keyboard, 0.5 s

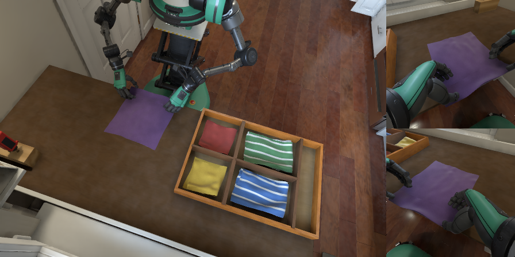R -233 998 743, 52 86 1, -18 13 -97, 46, tips 15 16 124, 21 77 125, 4 77 125, -13 78 122, -28 80 110. L -54 998 687, -42 85 31, 40 -13 91, 46, tips 15 -16 125, 21 -78 125, 4 -77 125, -13 -78 121, -28 -80 109. Base. Camera 1764, 6 88 47, 100 -7 0

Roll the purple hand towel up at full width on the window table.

R> d3 f1 w4 k4 j1 z4 thumb 0 -2 0 index 0 1 0 middle 0 2 -1 ring 0 2 0 little 0 2 0 L> w6 k3 j1 z4 thumb 0 1 0 index 0 -1 1 middle -1 -3 0 ring 0 -2 0 little 0 -2 0
